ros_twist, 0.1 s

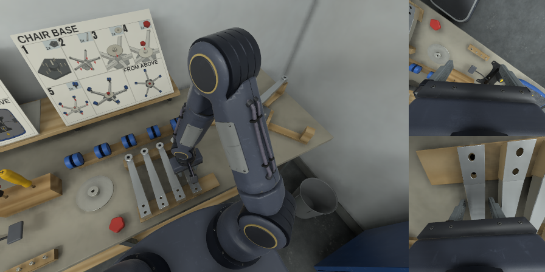R 349 -103 808, 8 0 -100, -1 100 0, 54. L 228 425 1083, 0 0 -100, -48 88 0, 110. Base. Camera 36 -29 1507, 51 -24 -82, -43 -90 0

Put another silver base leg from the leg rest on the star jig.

right_twist: {linear: {x: 0.000, y: 0.000, z: 0.000}, angular: {x: 0.00, y: 0.00, z: 0.00}}
right_gripper: {position: 0.014}
left_twist: {linear: {x: 0.000, y: 0.000, z: 0.000}, angular: {x: 0.00, y: 0.00, z: 0.00}}
left_gripper: {position: 0.110}
cmd_vel: {linear: {x: 0.000, y: 0.000}, angular: {z: 0.00}}
